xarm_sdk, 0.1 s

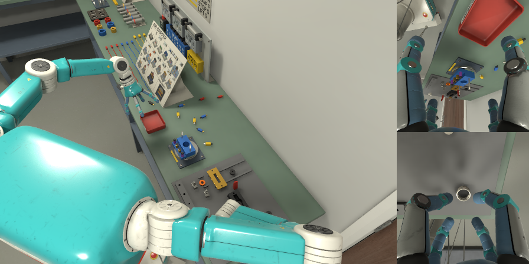R 192 -395 69, 0 0 -100, -100 -9 0, 44, tips 0 -28 123, 29 0 123, 0 29 123, -29 0 123. L 567 137 167, -8 -44 -90, 81 49 -32, 126, tips 0 73 123, 73 0 123, 0 -73 123, -73 0 123. Base. Camera -145 -409 1057, 59 22 -77, 39 -92 3
right.set_servo_cartesian([192.2, -395.1, 69.1, 180.0, 0.0, -84.8])
right.set_gripper_position(295)
right.move_thumb(0.0, -28.5, 122.8)
right.move_index(28.5, 0.0, 123.1)
right.move_middle(0.0, 28.7, 123.0)
right.move_ring(-28.8, 0.0, 122.6)
left.set_servo_cartesian([566.8, 136.8, 167.3, -160.6, 18.2, 127.6])
left.set_gripper_position(850)
left.move_thumb(0.0, 72.7, 123.1)
left.move_index(72.8, 0.0, 123.1)
left.move_middle(0.0, -72.8, 123.1)
left.move_ring(-72.8, 0.0, 123.1)
base.move(0.0, 0.0, 0.0)

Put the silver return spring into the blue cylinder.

right.set_servo_cartesian([192.9, -395.1, 64.5, 180.0, 0.0, -84.8])
right.set_gripper_position(296)
right.move_index(28.8, 0.0, 123.0)
right.move_middle(0.0, 28.5, 122.9)
right.move_ring(-28.9, 0.0, 122.5)
left.set_servo_cartesian([567.0, 136.8, 167.2, -160.6, 18.2, 127.6])
